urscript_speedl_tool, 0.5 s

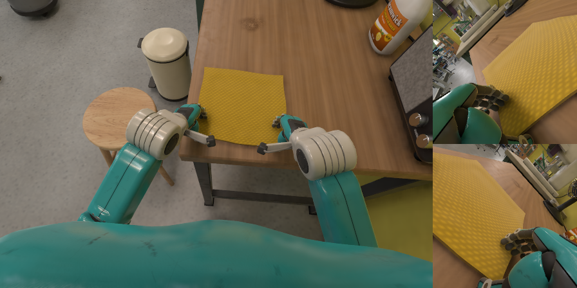R 126 404 204, -16 98 11, 14 -9 99, 44, tips 10 4 82, 14 58 83, 3 58 82, -8 59 80, -19 60 72. L -33 404 226, 26 97 5, -14 8 -99, 45, tips 11 -3 82, 14 -58 83, 3 -58 82, -8 -59 80, -19 -60 72. Camera 416, 0 91 42, 100 0 0

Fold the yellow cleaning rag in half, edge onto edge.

speedl(in_tool([0.000, 0.001, -0.003, 0.00, 0.00, 0.00]), a=5) # right
rq_move(162) # right
set_thumb([0.001, 0.015, -0.001]) # right
set_index([0.000, -0.019, 0.000]) # right
set_middle([0.001, -0.015, -0.001]) # right
set_ring([0.000, -0.016, 0.000]) # right
set_little([0.000, -0.022, 0.001]) # right
speedl(in_tool([0.001, -0.003, -0.005, 0.00, 0.00, 0.00]), a=5) # left
rq_move(156) # left
set_thumb([-0.001, -0.012, -0.001]) # left
set_index([0.000, 0.016, 0.000]) # left
set_middle([0.000, 0.014, 0.000]) # left
set_ring([0.000, 0.014, -0.001]) # left
set_little([0.000, 0.020, 0.001]) # left
